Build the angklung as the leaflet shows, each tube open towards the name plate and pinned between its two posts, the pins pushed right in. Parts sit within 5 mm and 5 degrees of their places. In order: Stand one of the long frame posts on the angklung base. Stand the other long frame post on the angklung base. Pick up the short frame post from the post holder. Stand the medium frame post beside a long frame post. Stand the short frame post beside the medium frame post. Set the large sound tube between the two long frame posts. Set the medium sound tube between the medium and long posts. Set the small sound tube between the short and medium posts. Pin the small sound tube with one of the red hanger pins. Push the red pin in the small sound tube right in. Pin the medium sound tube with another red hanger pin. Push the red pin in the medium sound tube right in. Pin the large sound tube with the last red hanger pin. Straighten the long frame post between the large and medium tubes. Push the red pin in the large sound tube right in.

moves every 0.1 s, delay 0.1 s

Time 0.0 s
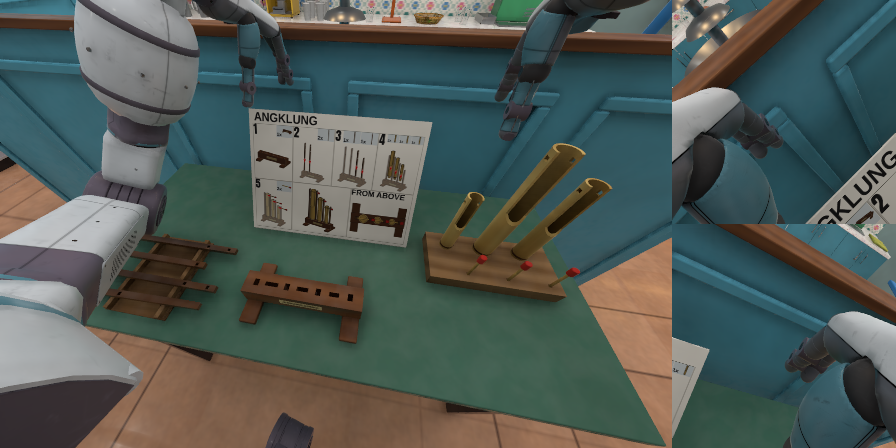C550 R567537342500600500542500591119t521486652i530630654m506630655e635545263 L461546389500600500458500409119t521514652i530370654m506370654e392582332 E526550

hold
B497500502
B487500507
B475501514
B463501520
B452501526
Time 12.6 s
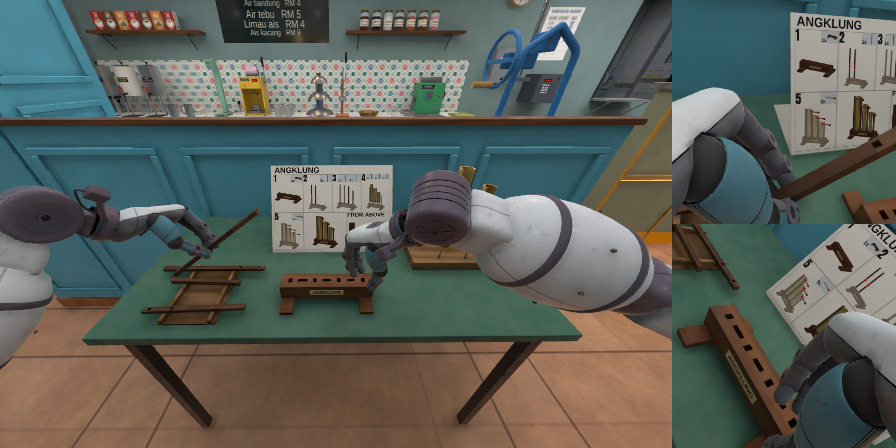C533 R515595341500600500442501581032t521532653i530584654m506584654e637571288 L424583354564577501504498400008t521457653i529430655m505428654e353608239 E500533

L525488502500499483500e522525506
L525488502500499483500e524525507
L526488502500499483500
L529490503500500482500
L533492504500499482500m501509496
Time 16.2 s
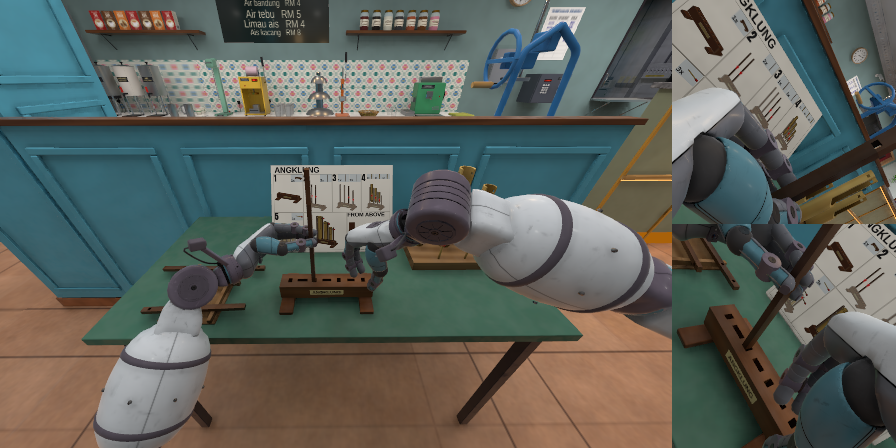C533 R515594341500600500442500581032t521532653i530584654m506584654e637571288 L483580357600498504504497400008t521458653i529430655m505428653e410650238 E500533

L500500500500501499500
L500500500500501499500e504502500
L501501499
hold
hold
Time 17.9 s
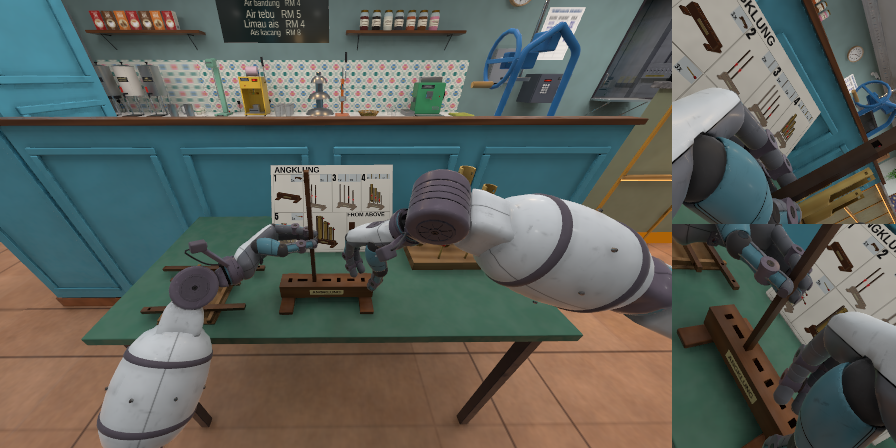C533 R515594341500600500442500581032t521532653i530584654m506584654e637571288 L483581357600497503503498400008t521458653i529430655m505428653e411651237 E500533

L501504500
L501503500
hold
hold
hold
L500502499
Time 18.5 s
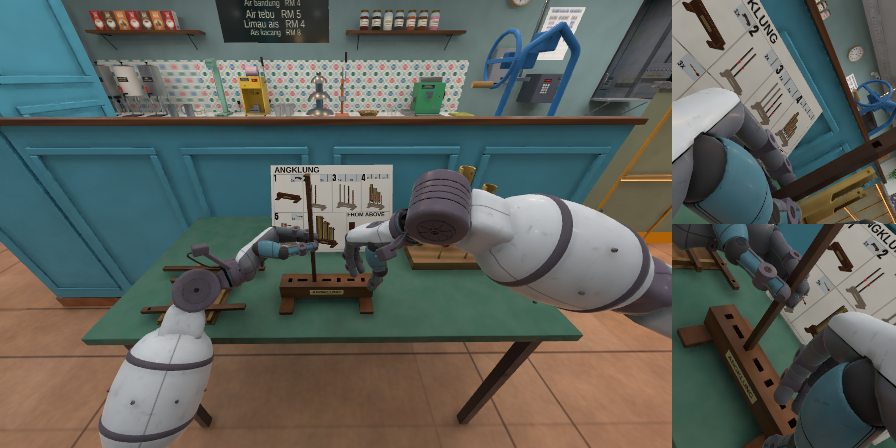C533 R515594341500600500442500581032t521532653i530584654m506584654e637571288 L484583357600497503503498400008t521458653i529430655m505429653e412651236 E500533

L500505499
L499505500
L499505500i500518493m501510495
L500505500
L500505500
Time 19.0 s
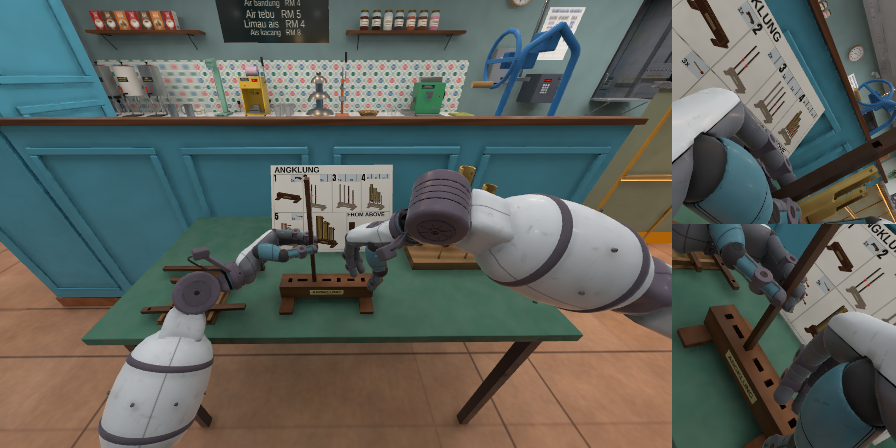C533 R515594341500600500442500581032t521532653i530584654m506584654e637571288 L483585357600497503503498400008t521458653i529430655m505428653e412652235 E500533

L500503500
L501503500
L501503501
L500502501
L499502500
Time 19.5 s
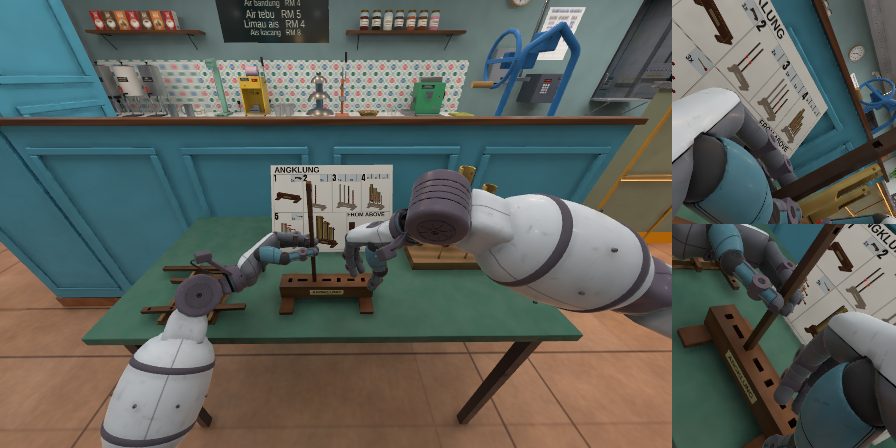C533 R515594341500600500442500581032t521532653i530584654m506584654e637571288 L484587357600497503503498400008t521458653i530430655m506429653e412652234 E500533

L499502500
L500502500
L500502500
L500503500
L500503500
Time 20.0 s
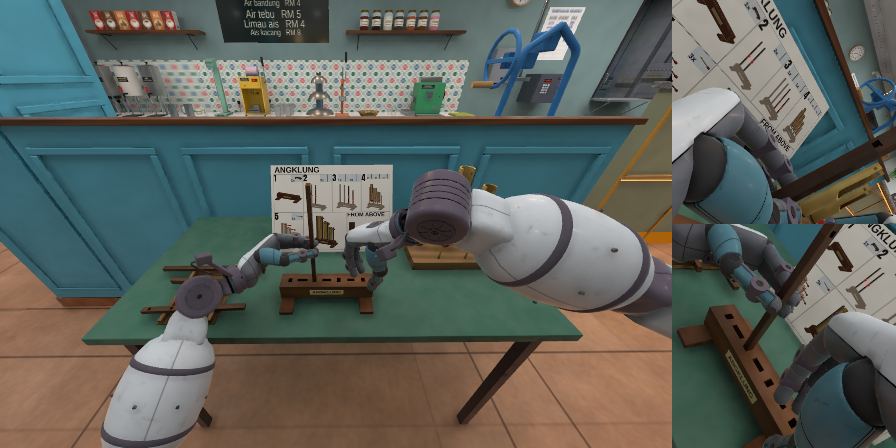C533 R515594341500600500442500581032t521532653i530584654m506584654e637571288 L483588357600497503503498400008t521458653i530430655m506429653e412652233 E500533

L500503500
L499503500
L500503500
L500503500
L500503500
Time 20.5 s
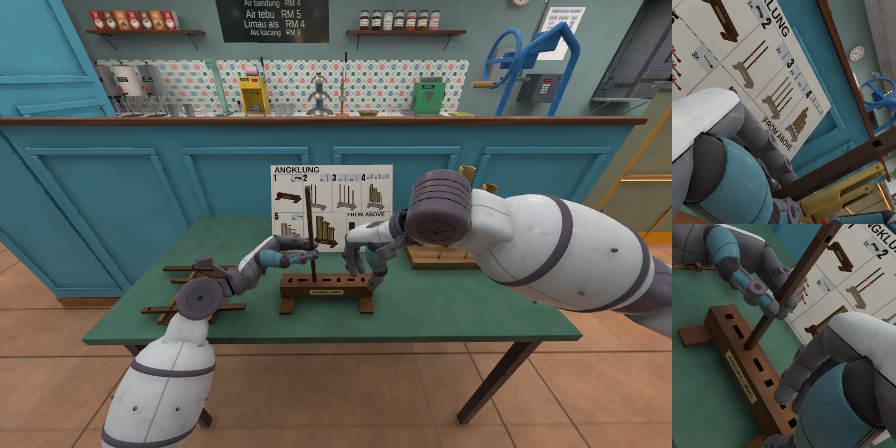C533 R515594341500600500442500581032t521532653i530584654m506584654e637571288 L483590357600497503503498400008t521458653i530430655m506429653e412652233 E500533

L500504500
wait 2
L500504500
L500506500t502474490
hold
L500507500
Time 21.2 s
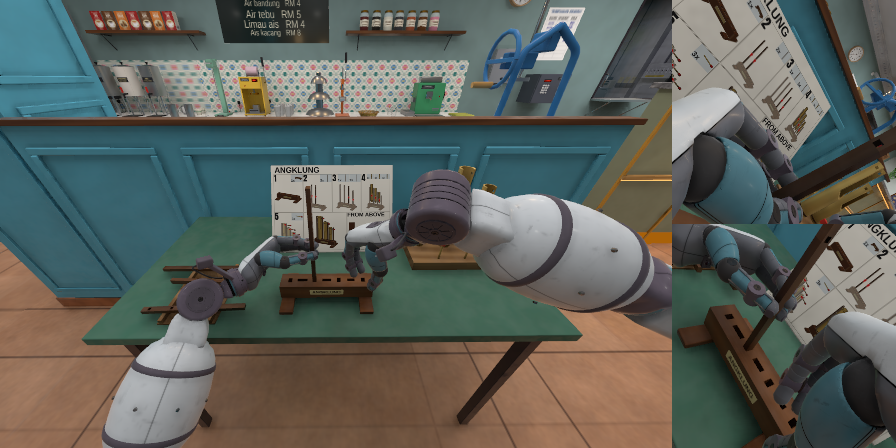C533 R515594341500600500442500581032t521532653i530584654m506584654e637571289 L483590357600497503503498400008t522457653i530430655m506429653e412653232 E500533

L500508501
L500509501
hold
Lt499474490
hold
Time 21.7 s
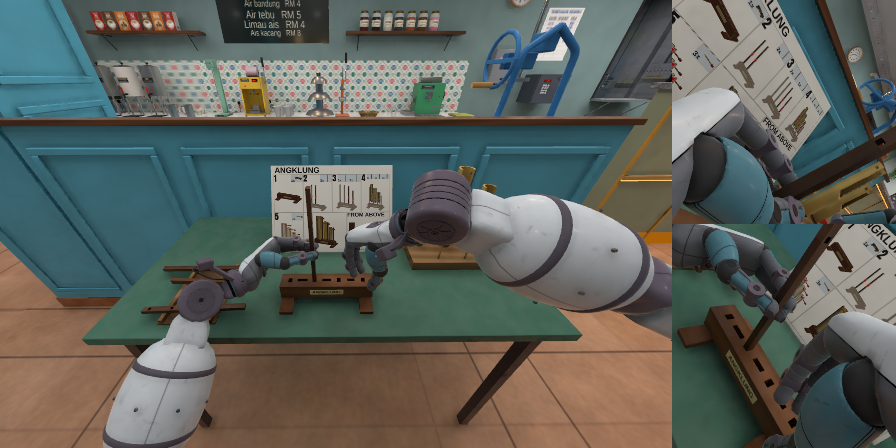C533 R515594341500600500442500581032t521532653i530584654m506584654e637571289 L483591357600497503503499400008t524457653i530429655m506429653e413653232 E500533

hold
L499504501
L499502501
L500501500t498474490
L500499500
L500498500
L500498500
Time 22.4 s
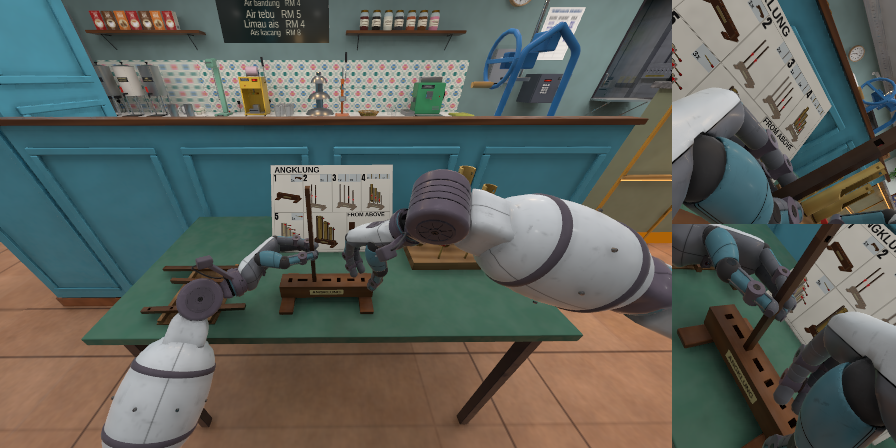C533 R515594341500600500442500581032t521532653i530584654m506584654e637571288 L483590357600497503503498400008t522457653i530429655m506428653e412652232 E500533

L500498500
L500497500
hold
hold
hold
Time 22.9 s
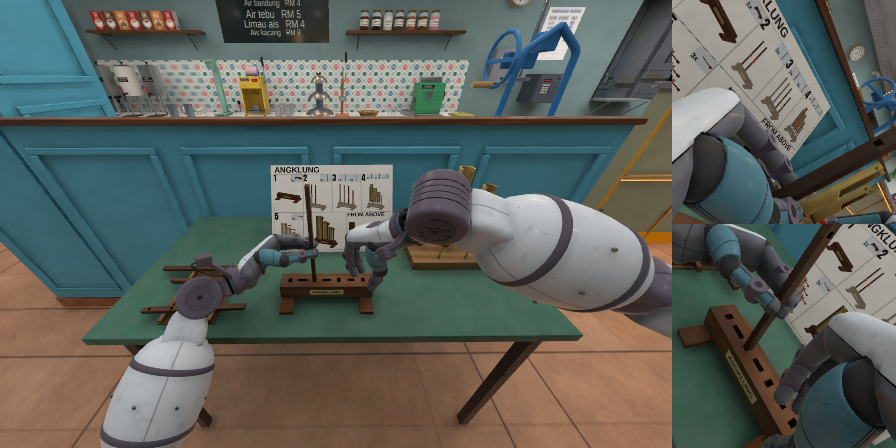C533 R515594341500600500442500581032t521532653i530584654m506584654e637571288 L483589357600497503503498400008t522457653i530429655m505428653e412652233 E500533

hold
Lt498475491
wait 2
L500502500
L500504500
L500504500501500500500
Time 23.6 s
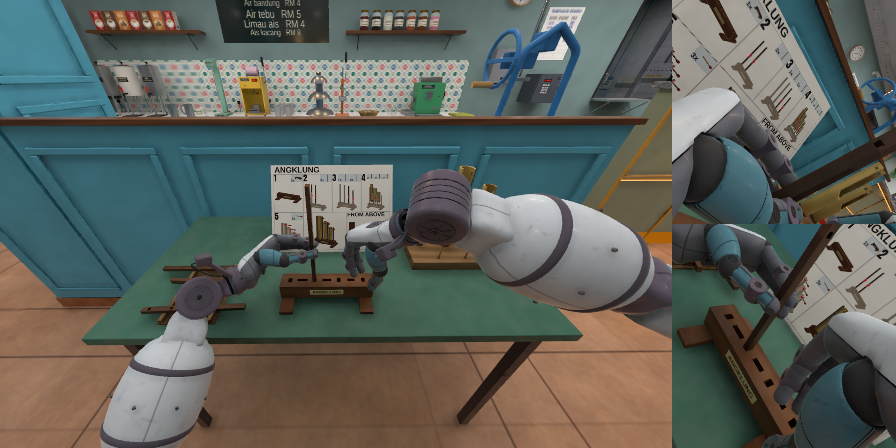C533 R515594341500600500442500581032t521532653i530584654m506584654e637571288 L483589357600497503503498400008t522458653i530430655m505429653e412652233 E500533

L501503500
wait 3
Lt499487496i500509497m501505498
Lt499500500i500501500m500501500
Lt500501500i500499500m500499500
hold
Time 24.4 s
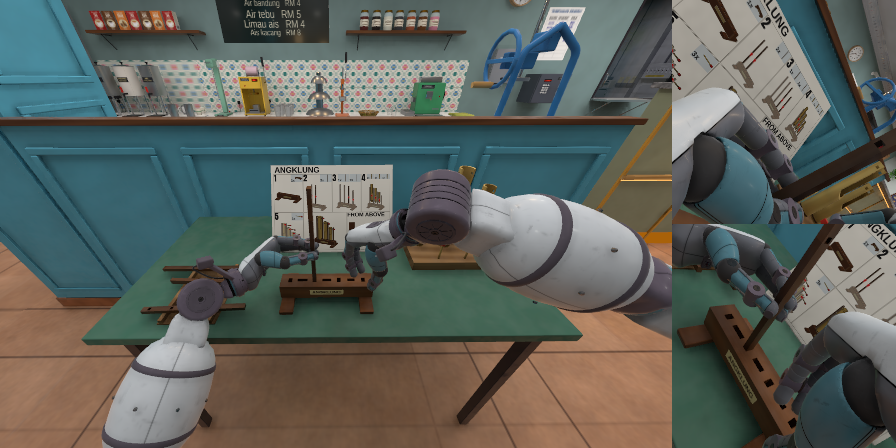C533 R515594341500600500442500581032t521532653i530584654m506584654e637571288 L484590357600497503503499400010t522460654i530429655m506428653e412652232 E500533

Lt500500499i500499500m500499500
Li500499500m500499500
Lt500504500i500495500m500495500
Lt499507500i500489499m500491500
Lt499505500i500492499m500493501
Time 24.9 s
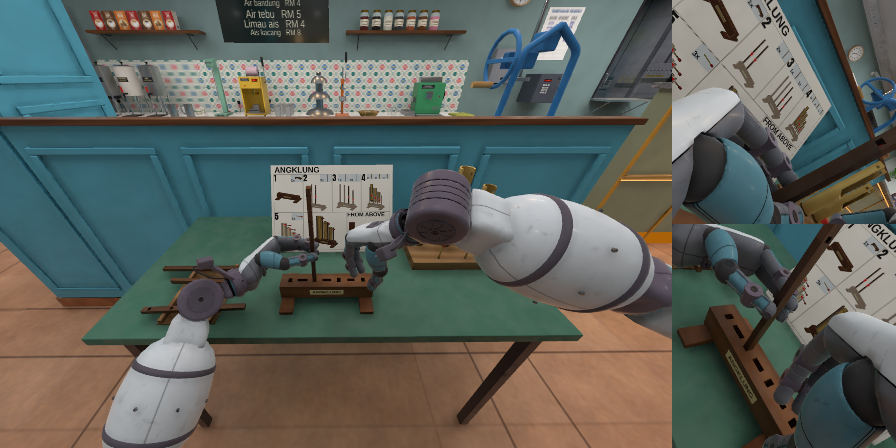C533 R515594341500600500442500581032t521532653i530584654m506584654e637571288 L484591357600497503503498400017t522462653i530425655m506424653e412652232 E500533

Lt499502500
Lt500499500m500500501
Li500501500
hold
hold
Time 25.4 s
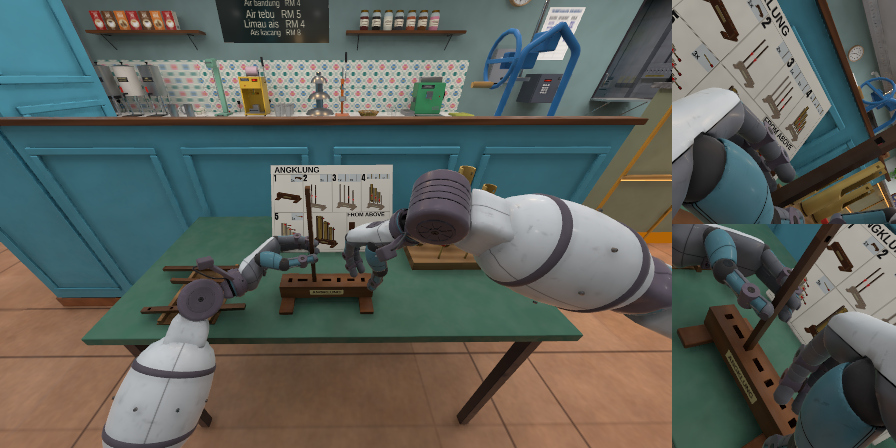C533 R515594341500600500442500581032t521532653i530584654m506584654e637571288 L484591357600497503503498400025t521465653i530419654m506419655e412652232 E500533

L498501500
L495501500
L491500500
L488500500
L484499500500500501500e492497499
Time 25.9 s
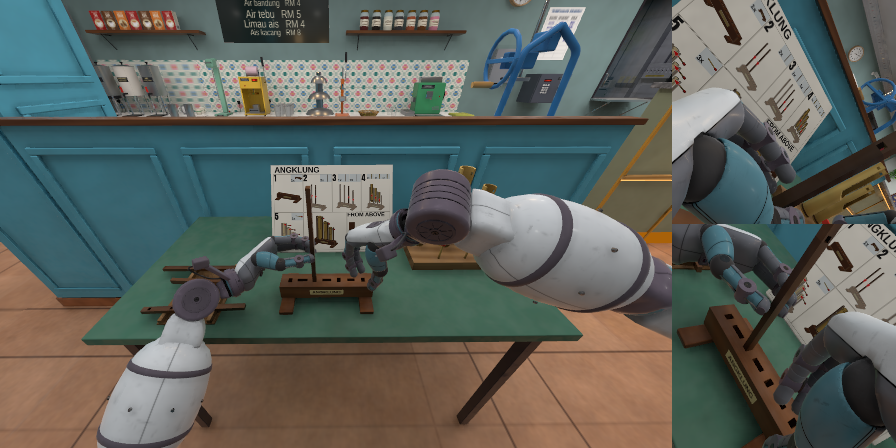C533 R515594341500600500442500581032t521532653i530584654m506584654e637571288 L481591357600497503503498400025t522465653i530420654m506420655e411652232 E500533

L480498500500500503500e487495501
L476497502500500507500e477490505
L473497504500501510500e469486509
L471497506500501514500e464481513
L471498507500500517500
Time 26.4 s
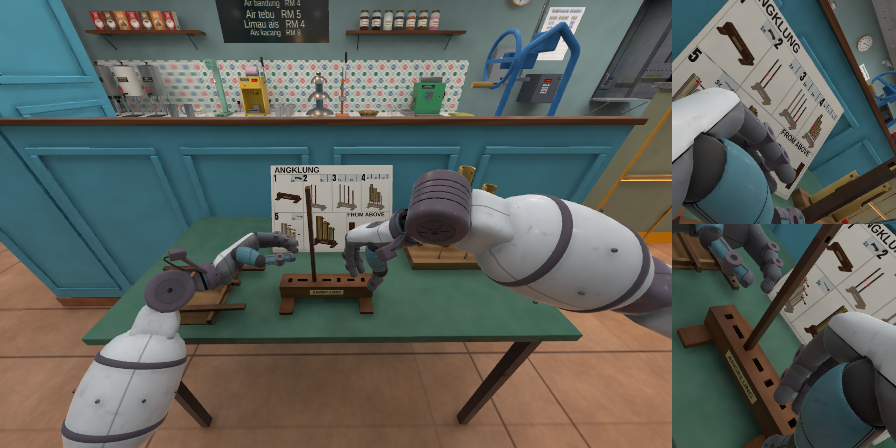C533 R515594341500600500442500581032t521532653i530584654m506584654e637571288 L468590358600509502502499400025t522465653i530420654m506420655e401648233 E500533

L471497506500500518500
L471497505500500518500
L470497505500500518500
L470497505500501518500
L470497506500501518500
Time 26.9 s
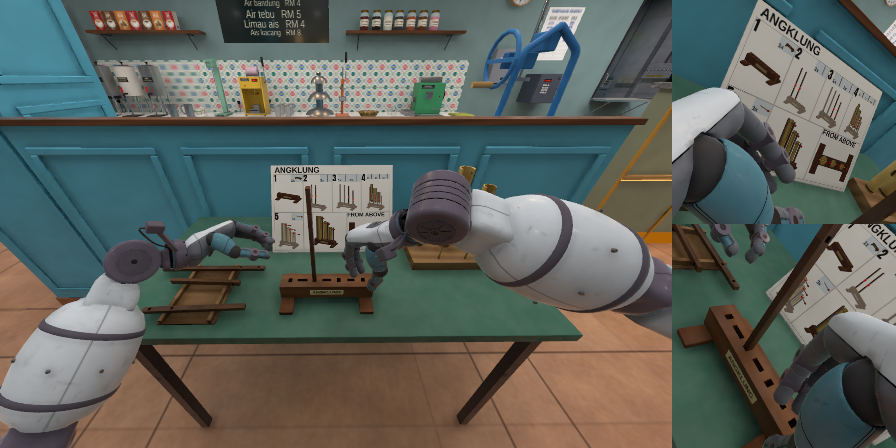C533 R515594341500600500442500581032t521532653i530584654m506584654e637571288 L452590361591541502503499400025t522465653i530420654m506420655e380634240 E500533

L470497506500500519500
L470497506500500519500
L470497506500500518500
L471499506500500518500
L472502506500500518500
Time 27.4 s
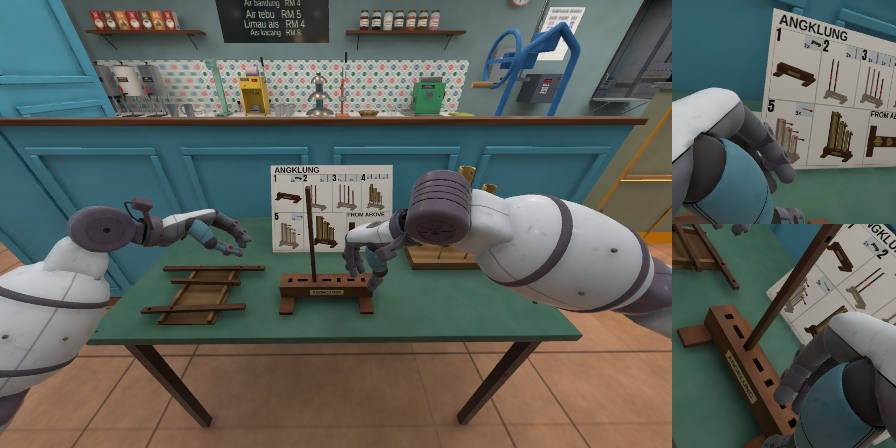C533 R515594341500600500442500581032t521532653i530584654m506584654e637571288 L435590364572569501502500400025t522465653i530420654m506420655e364618246 E500533

L474506506500500518500
L476510507500501518500
L477514508500501518500
L477517509500500518500
L478518510500500518500
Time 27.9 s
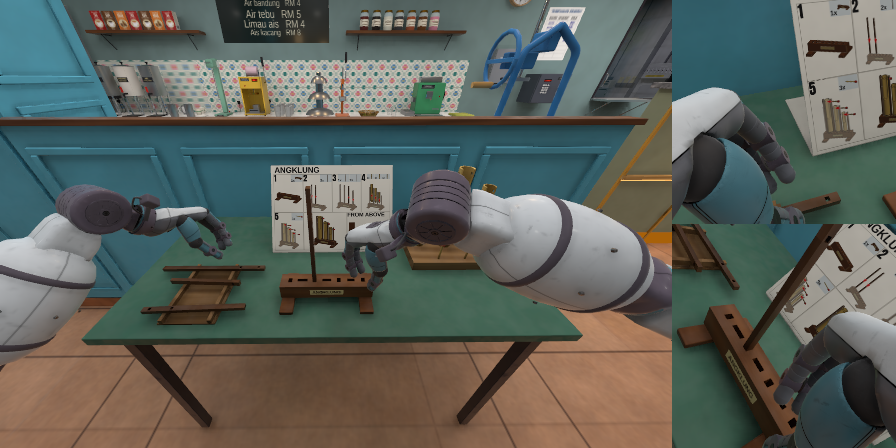C533 R515594341500600500442501581032t521532653i530584654m506584654e637571288 L420597368545589500501500400025t522465653i530420654m506420655e355605249 E500533

L478517511500500519500
L479519511500500519500
L480519510500500518500
L481518509500500516500
L482515507501500514500
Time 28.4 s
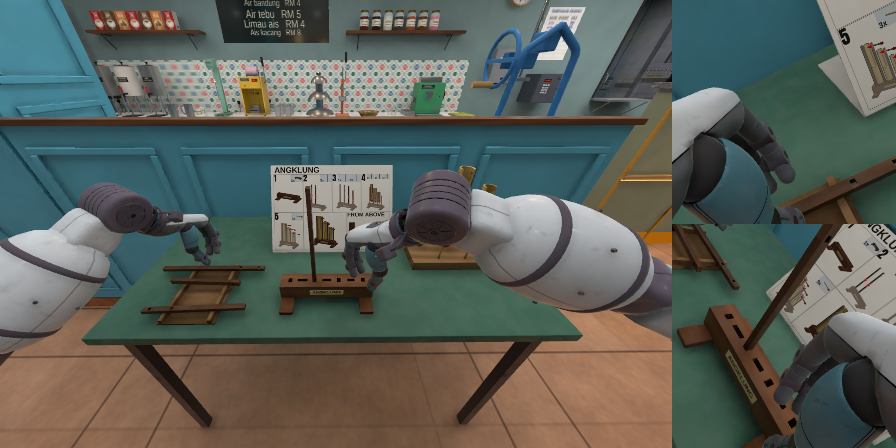C533 R515594341500600500442501581032t521532653i530584654m506584654e637571288 L406607373513599500501499400025t522465653i530420654m506420655e353599252 E500533

L488511505501500510500
L493506504500500506500
L497503502500500503500
hold
hold
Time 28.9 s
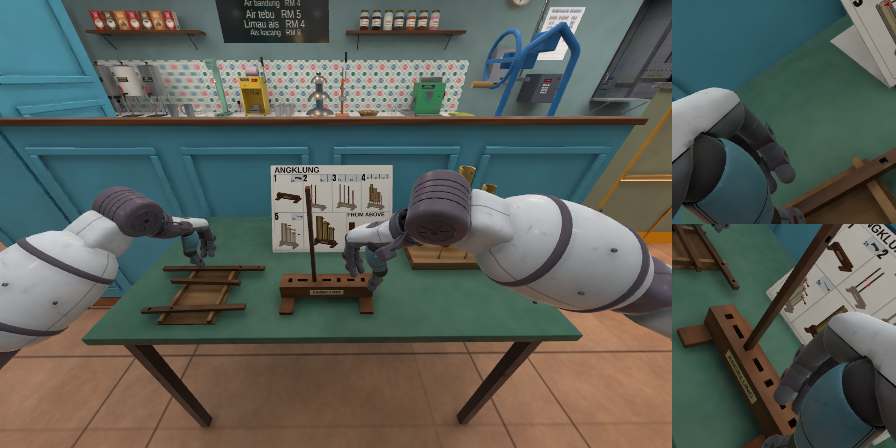C533 R515594341500600500442501581032t521532653i530584654m506584654e637571288 L401612376500600500501500400025t522465653i530420654m506420655e352597253 E500533

hold
L501501500
L500503500
L500508500
L500511500
L500513500
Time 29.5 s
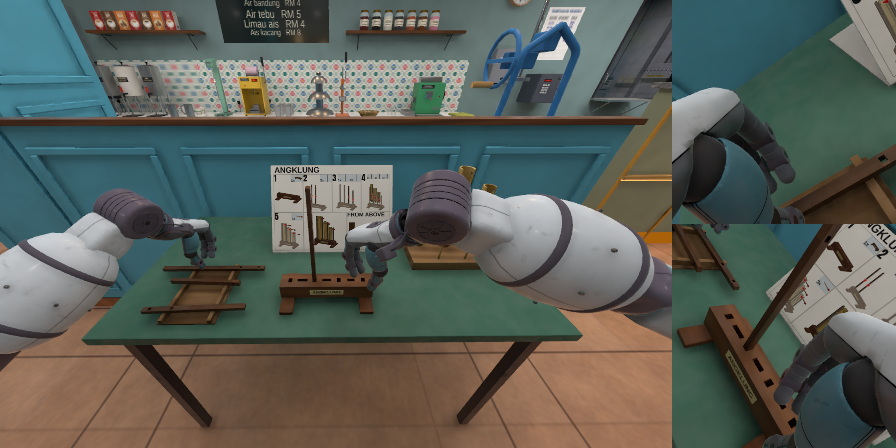C533 R515594341500600500442500581032t521532653i530584654m506584654e637571288 L401613376500600500501500400025t522465653i530420654m506420655e352598253 E500533

L500514500
L500514500
L500512500
L500508500
L500505500
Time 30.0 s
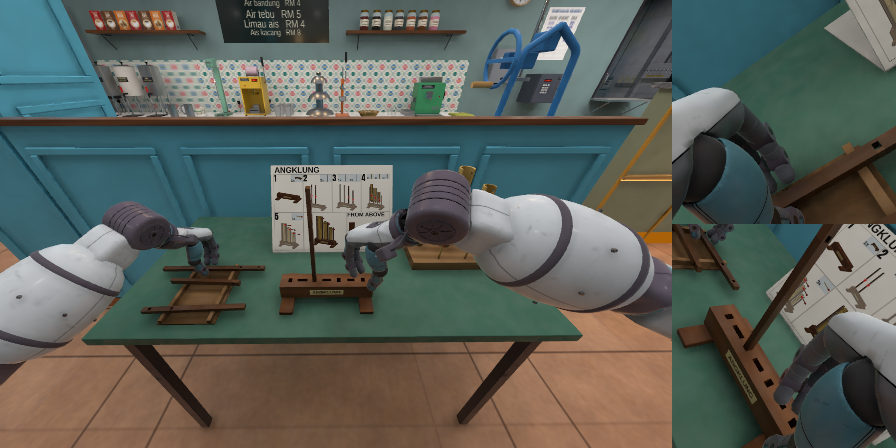C533 R515594341500600500442500581032t521532653i530584654m506584654e637571288 L401620376500600500501500400025t522465653i530420654m506420655e353600251 E500533

hold
hold
hold
Lt500497500i500502500m500504500
Lt500495500i500503500m500505500
Li500503500m500505500
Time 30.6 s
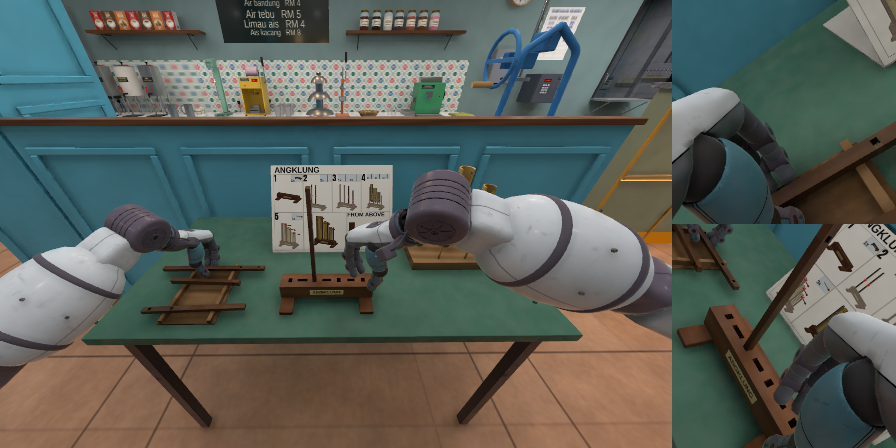C533 R515594341500600500442500581032t521532653i530584654m506584654e637571288 L401621376500600500501500400022t522464653i530421654m506421655e353601250 E500533

Lt500496500i500504500m500505500
Lt500496500m500505500
Lt500496500i500504500m500505500
Lt500501500i500504501m500501500
Li500504500
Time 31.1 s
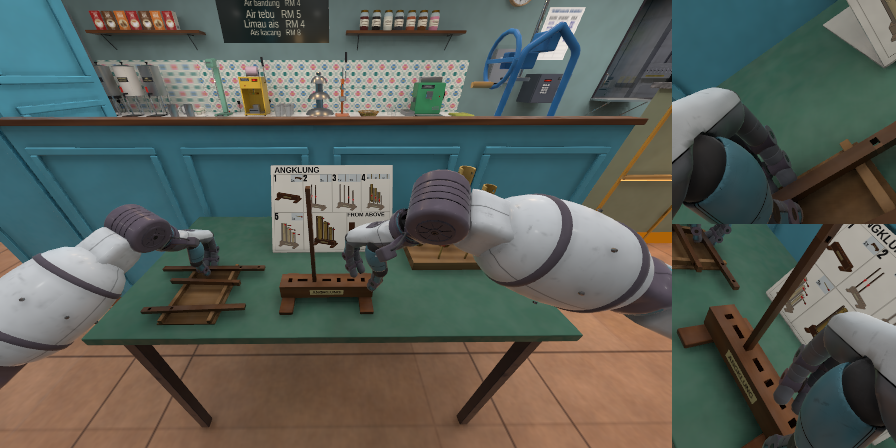C533 R515594341500600500442500581032t521532653i530584654m506584654e637571288 L401621376500600500501500400012t522459654i530426654m505427655e353601250 E500533

Li500502500
Lt500491498i500503499m500504499
Lt501484496i500506498m501506498
Lt502479494i500509496m501507497
Lt501482494i500510496
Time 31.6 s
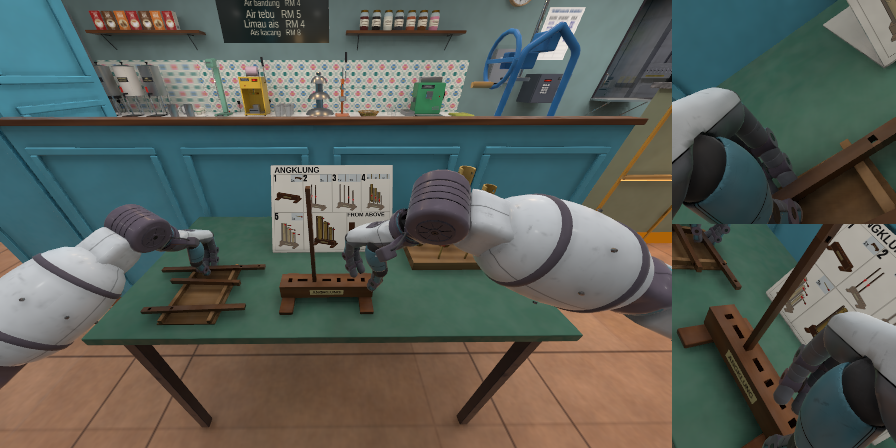C533 R515594341500600500442500581032t521532653i530584654m506584654e637571288 L401621376500600500501500400009t522458653i530428655m506428655e353601250 E500533

Li500511496m500508497
hold
Li499511496
hold
hold
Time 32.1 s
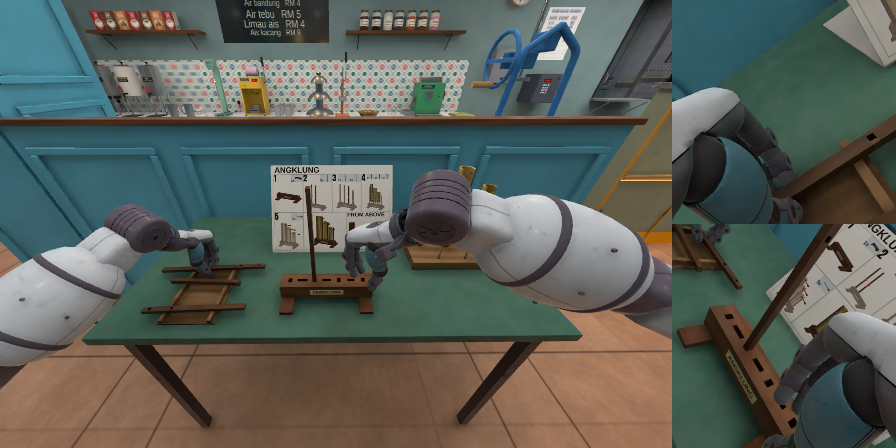C533 R515594341500600500442500581032t521532653i530584654m506584654e637571288 L401621376500600500501500400008t522457653i530428654m506429655e353601250 E500533

L500498499
L500495499
L500491500
L501489500
L500487500
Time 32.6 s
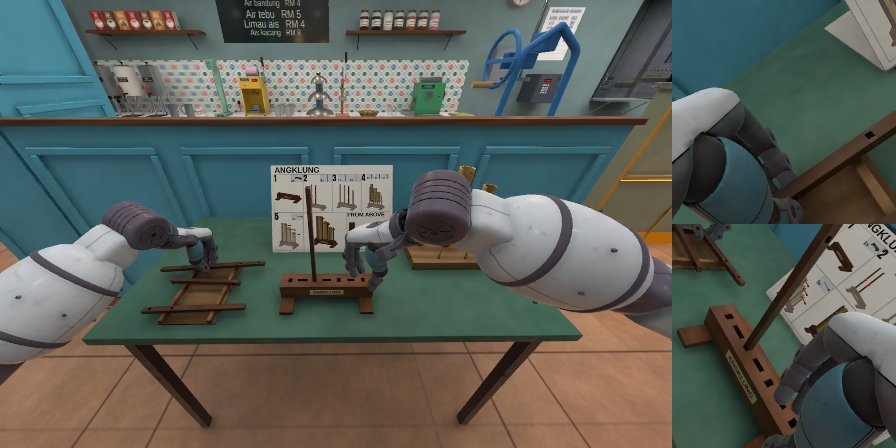C533 R515594341500600500442501581032t521532653i530584654m506584654e637571288 L401619375500600500501500400008t522457653i529428654m506429655e353600251 E500533

L500485500500500498500
L501482499500500495500
L501479497500500491500
L501475495501500488500
L501474495501500485500
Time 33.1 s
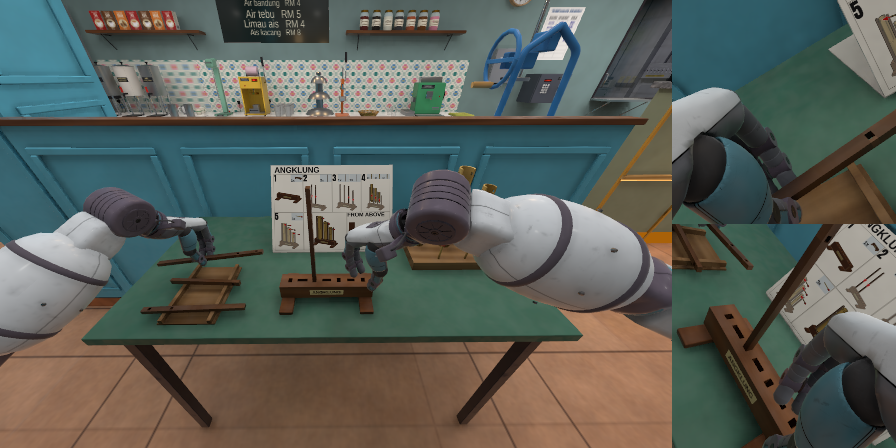C533 R515594341500600500442500581032t521532653i530584654m506584654e637571288 L402609374510600501501500400008t522457653i529428654m506429655e352598252 E500533

L502474495500500483500
L502475496500500482500
L502476496501500483500
L504477495501500483500
L509480495501500482500
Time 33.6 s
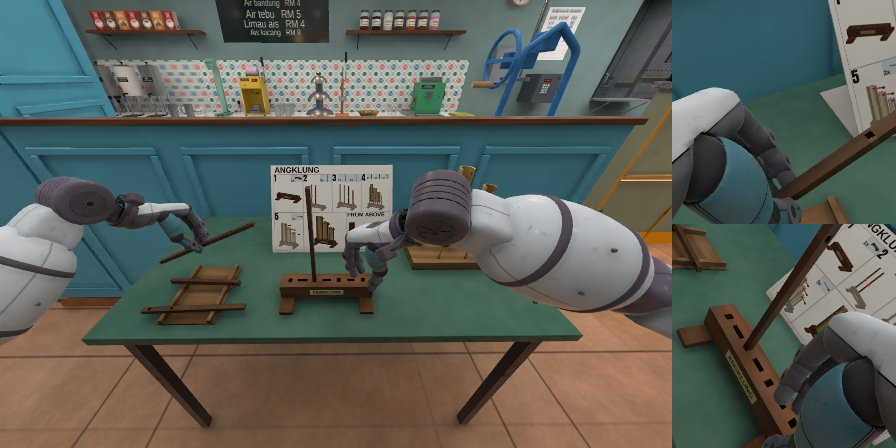C533 R515594341500600500442500581032t521532653i530584654m506584654e637571288 L404595372539592503502502400008t522457653i529428654m506429655e351599248 E500533

L514484494500500482500
L516486494500500483500
L518487493501500483500
L519489493501500483500
L519489493501500483500
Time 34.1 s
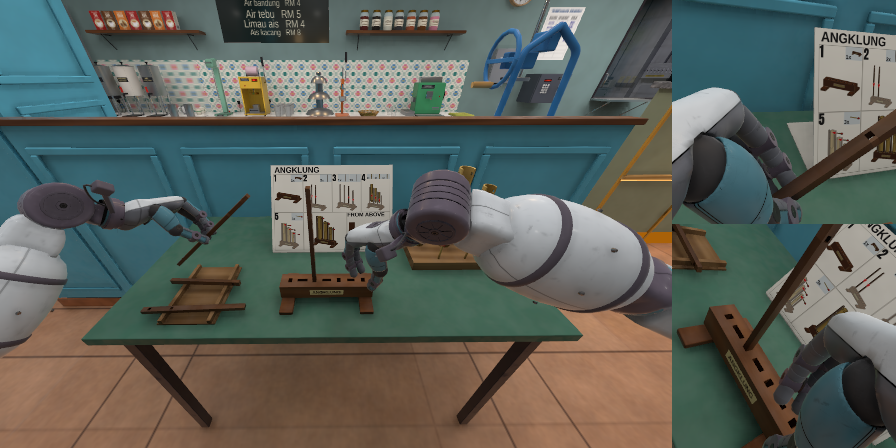C533 R515594341500600500442500581032t521532653i530584654m506584654e637571288 L414585369567574504503503400008t522457653i529428654m506429655e354606245 E500533

L519488494501500482500
L519488493500500482500
L519489492500500482500
L520490492501501483500
L521490491501501483500
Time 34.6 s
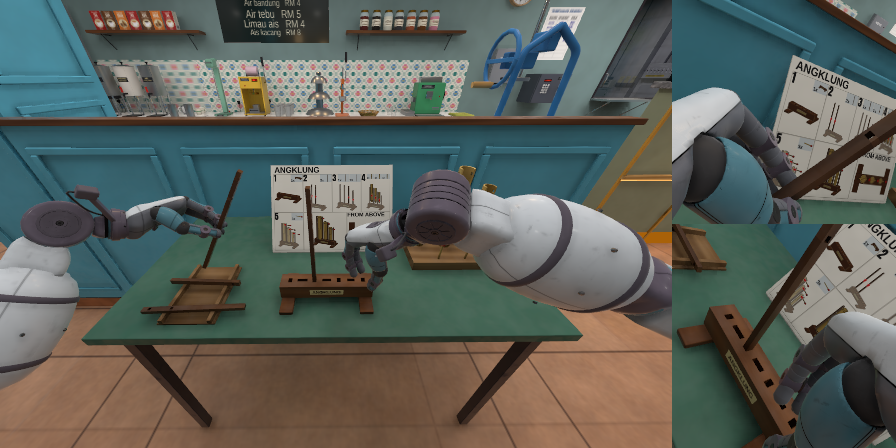C533 R515594341500600500442500581032t521532653i530584654m506584654e637571288 L425578365587549505504504400008t522457653i529428654m506429655e363618243 E500533

L525491491501500483500
L530493490501500483500e530529494
L536496491500500484500e534530495
L541499492500500484500
L541502492501500485500
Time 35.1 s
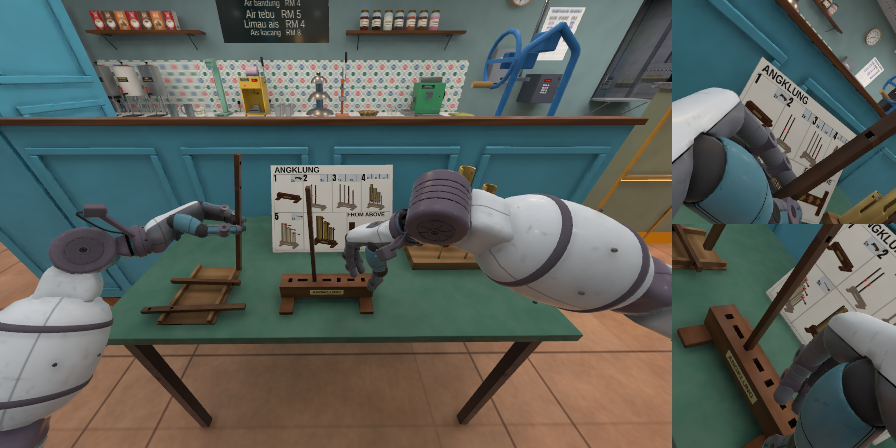C533 R515594341500600500442501581032t521532653i530584654m506584654e637571288 L442573360598520506505504400008t522457653i529428654m506429655e377632240 E500533

L539504491501500487500
L533505492501500490500t500484495m501508496
L527507496500500494500
L521509498500500497500
L516510499
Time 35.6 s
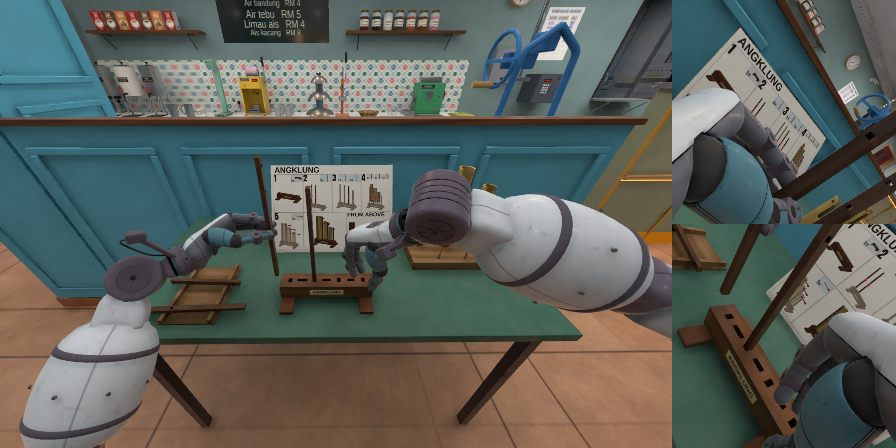C533 R515594341500600500442501581032t521532653i530584654m506584654e637571288 L460575357600502506506504400008t522457653i529428654m506429655e394644236 E500533

L512510500
L509507500
L507506500
L506504500
L504502500
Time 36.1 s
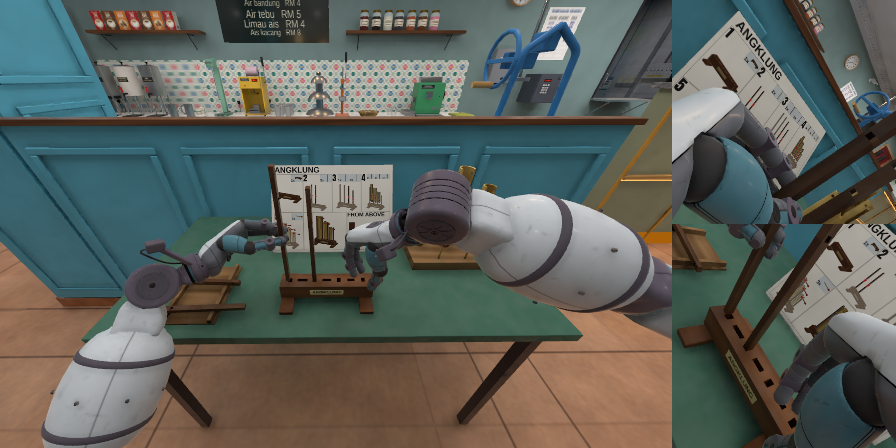C533 R515594341500600500442501581032t521532653i530584654m506584654e637571288 L466579357600501506506504400008t522457653i529428654m506429655e398647234 E500533

L502501500
hold
hold
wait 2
L499500499501501499500
L499501499e505502499
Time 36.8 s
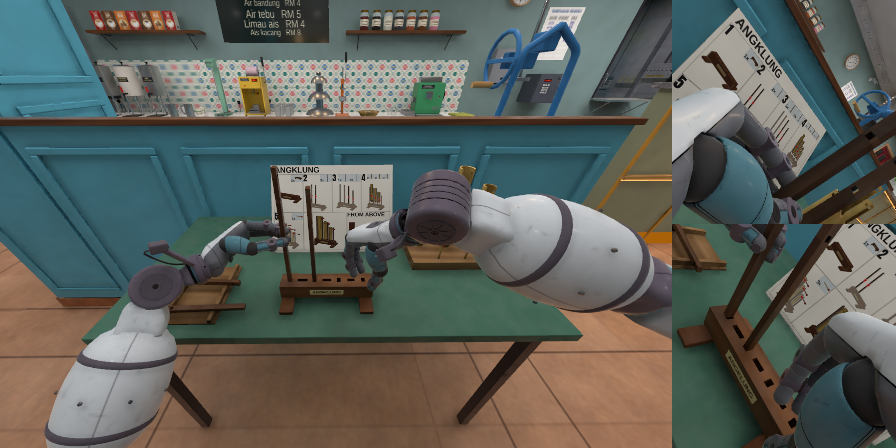C533 R515594341500600500442500581032t521532653i530584654m506584654e637571288 L467579356600501506506504400008t522457653i529428654m506429655e399647234 E500533

L499502500501501500500
L500502500501501500500
L499501500501501500500
hold
L500500499
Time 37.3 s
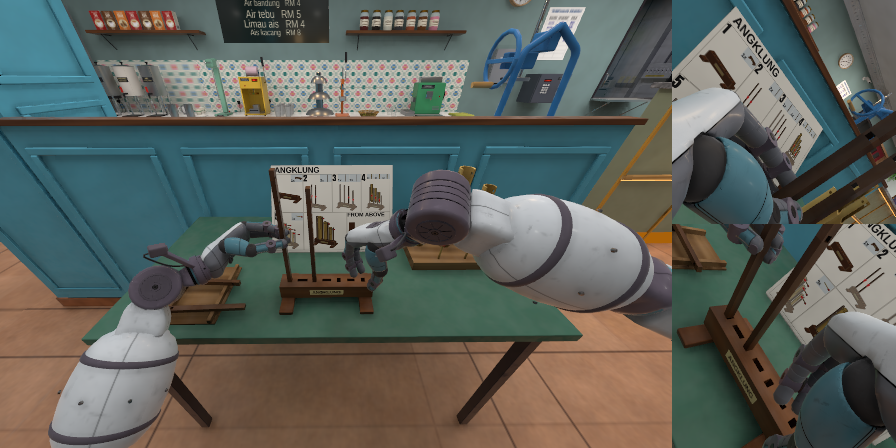C533 R515594341500600500442501581032t521532653i530584654m506584654e637571288 L466580356600501504504506400008t522457653i529428654m506429655e400648234 E500533

hold
hold
L500500500
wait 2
L500500501
L500500502
L500500502
L500500502
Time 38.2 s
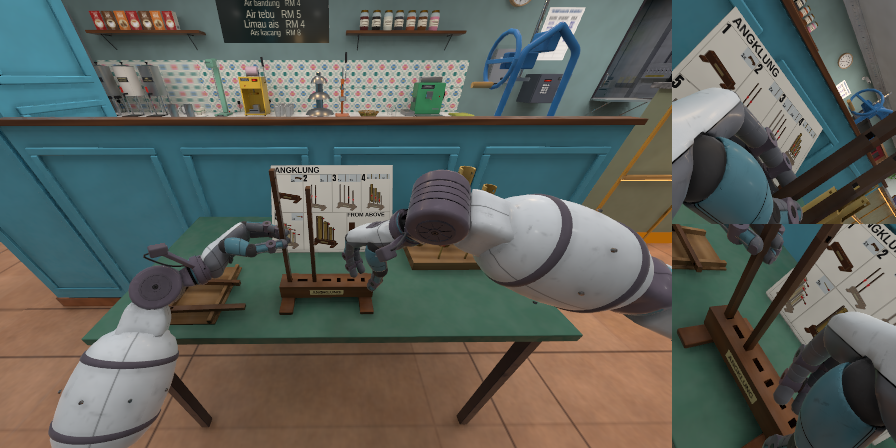C533 R515594341500600500442500581032t521532653i530584654m506584654e637571288 L466580356600501504504506400008t522457653i529428654m506429655e400648234 E500533

hold
hold
L500501500
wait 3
L501501499
L501502499
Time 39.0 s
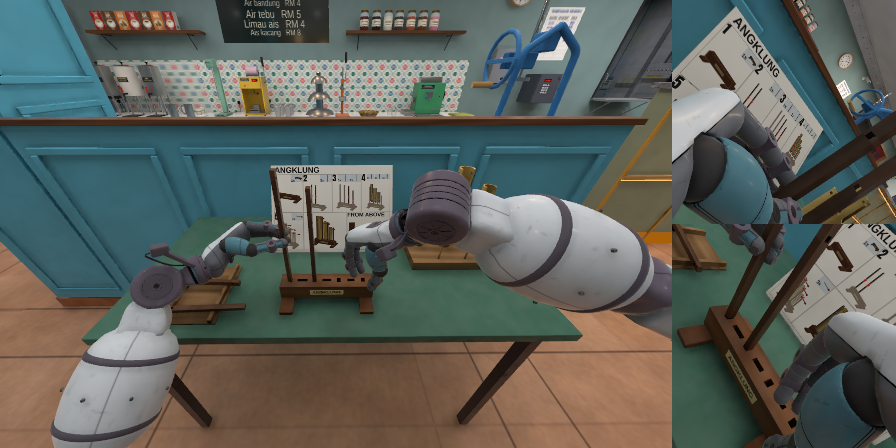C533 R515594341500600500442500581032t521532653i530584654m506584654e637571288 L466580357600501504504506400008t522457653i529428654m506429655e400648234 E500533

L501502500
hold
L500501500
L500502500
L500502500
L500503500
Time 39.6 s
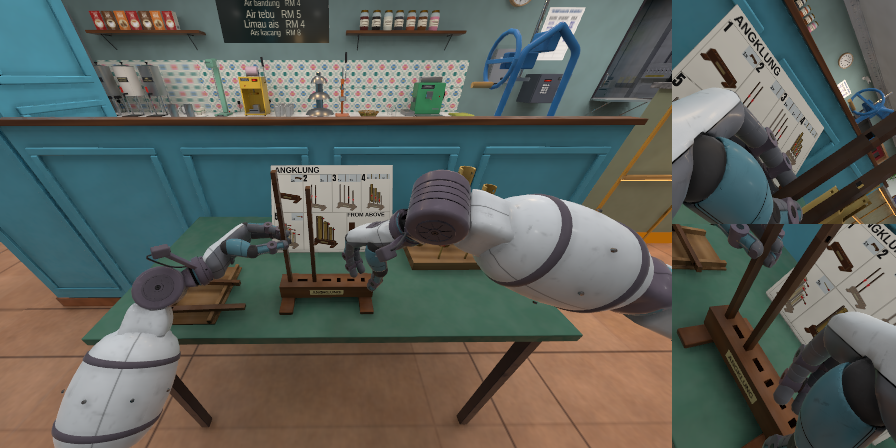C533 R515594341500600500442500581032t521532653i530584654m506584654e637571288 L467581357600501504504506400008t522457653i529428654m506429655e401648233 E500533

L500504500
L500505500
L500504500
L500503500
L500501500
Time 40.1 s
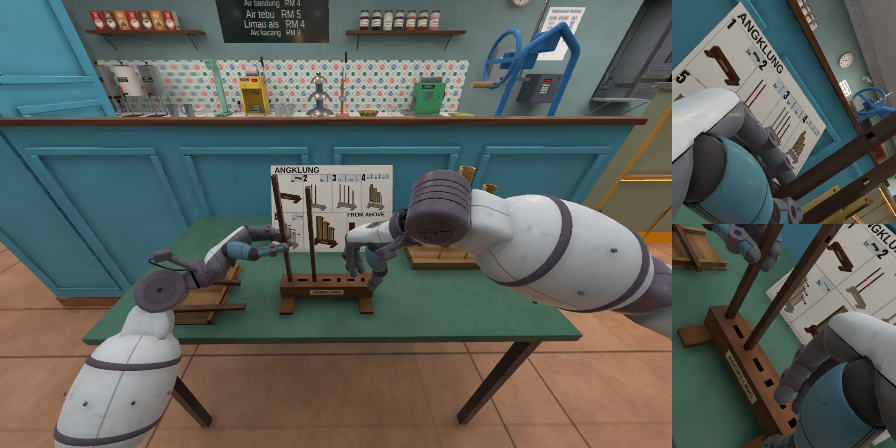C533 R515594341500600500442500581032t521532653i530584654m506584654e637571288 L467583357600501504504506400008t522457653i529428654m506429655e401648232 E500533

hold
hold
L500501500
L500503500
L500505500
L500506500
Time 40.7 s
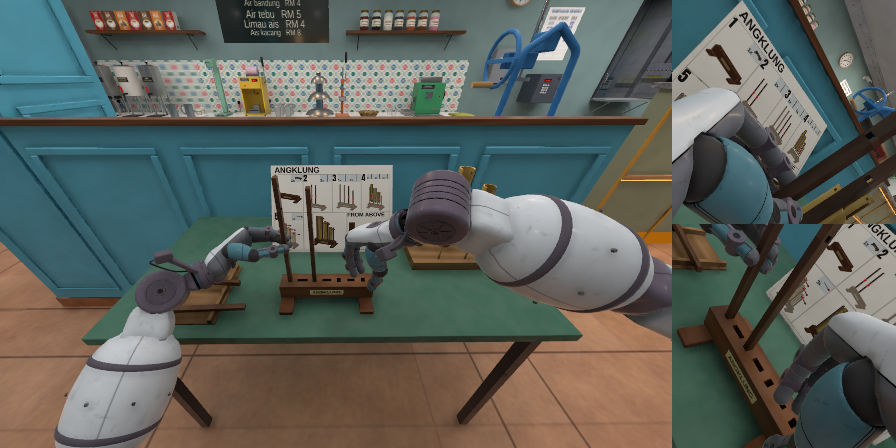C533 R515594341500600500442500581032t521532653i530584654m506584654e637571288 L467585357600501504504506400008t522457653i529428654m506429655e401648232 E500533

L499506499
L500506499
L500506500
L500505500
L500505500
